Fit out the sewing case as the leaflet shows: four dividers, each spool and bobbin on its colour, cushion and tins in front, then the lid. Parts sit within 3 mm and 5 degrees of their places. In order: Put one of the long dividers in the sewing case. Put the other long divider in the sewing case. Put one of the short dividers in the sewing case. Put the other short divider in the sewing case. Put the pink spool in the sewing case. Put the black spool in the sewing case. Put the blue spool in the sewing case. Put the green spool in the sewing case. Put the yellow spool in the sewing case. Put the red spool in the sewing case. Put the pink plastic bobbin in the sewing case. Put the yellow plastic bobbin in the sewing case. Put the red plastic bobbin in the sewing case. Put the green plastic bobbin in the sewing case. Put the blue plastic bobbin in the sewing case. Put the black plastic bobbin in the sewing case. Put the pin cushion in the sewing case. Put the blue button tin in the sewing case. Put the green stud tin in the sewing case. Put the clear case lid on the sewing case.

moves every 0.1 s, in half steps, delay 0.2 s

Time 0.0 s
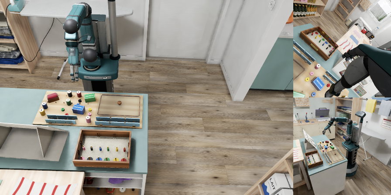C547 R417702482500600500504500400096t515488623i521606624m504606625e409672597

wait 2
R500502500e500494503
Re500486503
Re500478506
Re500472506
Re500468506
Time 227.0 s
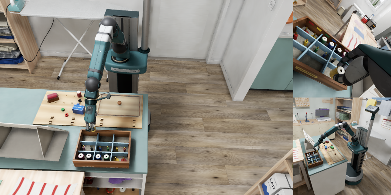C547 R445752424500600500485500401021t514528624i521563626m504565625e458666532

R578502423499488499500
R575504426497488500500
R570502431497488500500
R560500435497490500500
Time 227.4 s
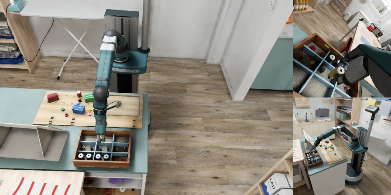C547 R461751407500600501495501400021t515528624i521563626m504564625e463678520

R550504445499492499500
R540512458
R526524475499496499500
R511532489
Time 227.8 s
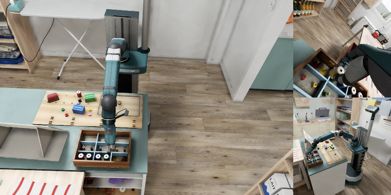C547 R472752395500600501501501400020t516528624i521563626m504564625e467693511

R503530497
R501522499
hold
R500504500
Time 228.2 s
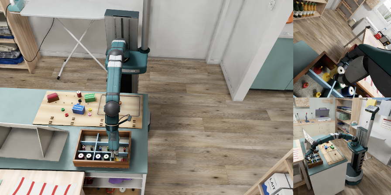C547 R475758393500600500503500400020t516528624i521563626m504564625e468697509

hold
R500500500500500500500
hold
R499502499
R497504497
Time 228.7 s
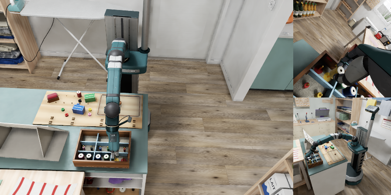C547 R475759393500600500503500400020t516528624i521563626m504564625e468697509

R497506497t501512497i499492498m500497499
R497508497
R499508499
R499508499
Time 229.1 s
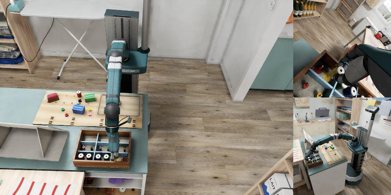C547 R474760392500600500502500400020t515528624i521563626m504564625e468698509

R500512500
R500516500
R500518500
R499514499
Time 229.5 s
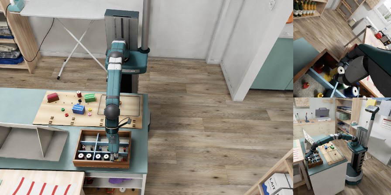C547 R474763392500600500502500400020t515528624i521563626m504564625e468699508

R499508499
hold
hold
R500504500t500506499i500496499m500499500
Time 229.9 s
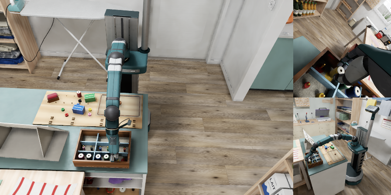C547 R474764392500600500503500400020t515528624i521563626m504564625e468700508

Rt499500500i500501500m500501500
Rt500498500i500502500m500502500
Rt500497500i500504500m500504500
hold
hold
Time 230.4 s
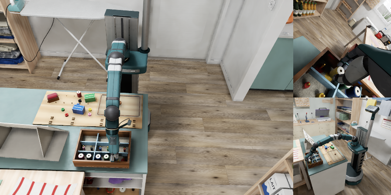C547 R474764392500600500503500400024t515526625i521564626m504564624e468700508

Rm500505502
hold
Rm500506502
Rm500507502
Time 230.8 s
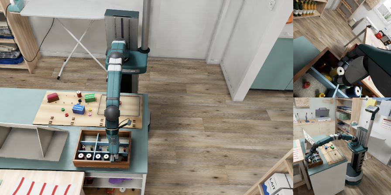C547 R474764392500600500502500400027t515524625i521567626m504564624e468700508

hold
Rm499508502
Rm499509502
hold
Rm499509502
R500500497
R501492499m499509503
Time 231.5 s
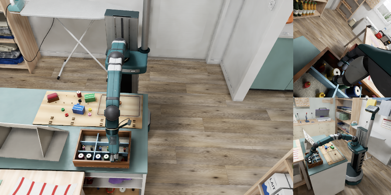C547 R474764392500600500502500400027t515524625i521567626m504566624e468700508

R501482499m500509503
R501472499m500507502
R497470506m500503500
R491472514500502500500t500501500i500502500m501495499
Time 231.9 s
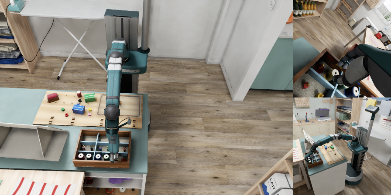C547 R474761392500600500502500400032t515524625i521567626m503575627e468699509

R481482530m501494499
R473492546500504500500
R464498563500506500500t500499499
R457496573500508500500t500499500
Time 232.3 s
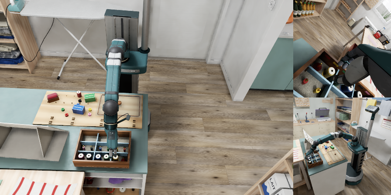C547 R471757397500600500501500400030t515525625i521569626m504570626e466689513

R450496580500508500500t500498500i500502500m500501500
R444498586503508500500
R443498590503510500500t500498500m500502500
R443500590503510500500
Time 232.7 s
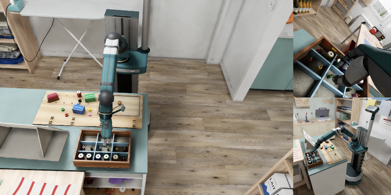C547 R461757413500600499495499400032t515523625i521571626m504570626e463672525

R446500590503510500500t500498500i500502500m500502500
R444500589503512500500
R443500590501512499500t500498500
R443500590500512500500
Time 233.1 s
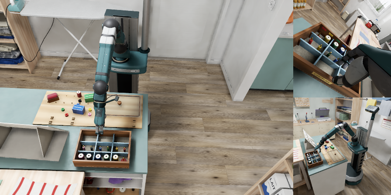C547 R450757432500600499487499401036t515522625i521572626m504572626e459661538

R443500590501514501500i500501500m500501500
R443500587503514500500
R443500587503516500500t500499500m500502500
R441500589503516500500
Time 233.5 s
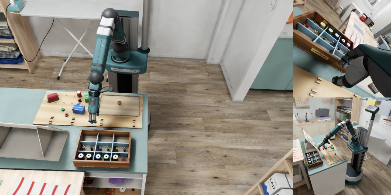C547 R439757451500600499478499403038t515520625i521573626m504573626e457654551

R440500593503518500500i500501500
R439502594501518501500
R437502593501520501500
R439500592501520501500
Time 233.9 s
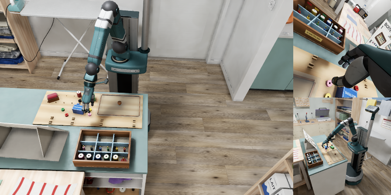C547 R427757469500600499466499406040t515520624i521574626m504575626e457649563

R441500589503522500500
R440504587501522499500
R441504586500522500500
R444502583501522501500
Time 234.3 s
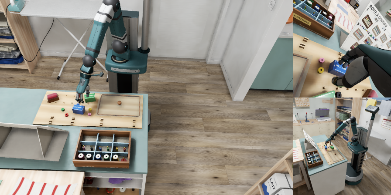C547 R416757488500600499452500412040t515520624i521574626m504575626e458646573

R450504577503520500500
R454508568503520500500
R461520552501516501500
R474534534
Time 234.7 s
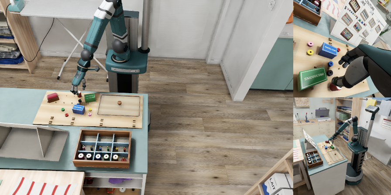C547 R407758503500600499439500421040t515520624i521574626m504575626e460645580

R486542517501504501500
R491542506
R494534500
R497524500
